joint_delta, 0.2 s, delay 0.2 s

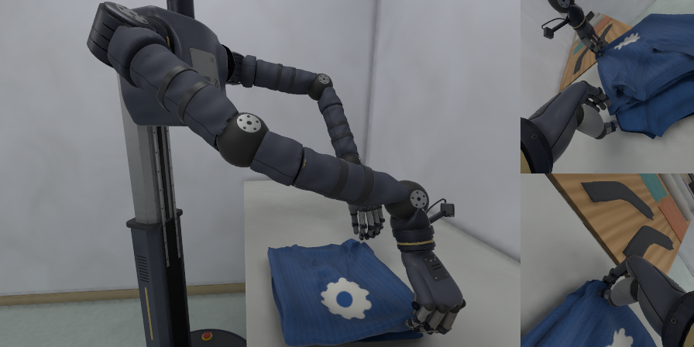R joints 52 6 -59 32 25 -65 79, 659 -173 68, -17 18 -97, 66 -71 -24, 3, tips 16 34 125, 21 52 126, 7 52 126, -13 48 122, -28 49 109. L joints 80 28 -141 76 48 13 37, 536 124 86, 5 -11 -99, -45 88 -12, 31, tips 15 -24 124, 21 -70 125, 4 -70 125, -13 -70 122, -27 -72 109. Torso joints 907. Base. Camera 541 -675 447, -36 90 -23, 93 37 -2

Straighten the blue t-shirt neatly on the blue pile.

R500500500500500500500497t504540479i497476488m498488494r500498499l500501500 L459482523445467517522499t500500500i500500500m500500500r500500500l500500500 B500500500
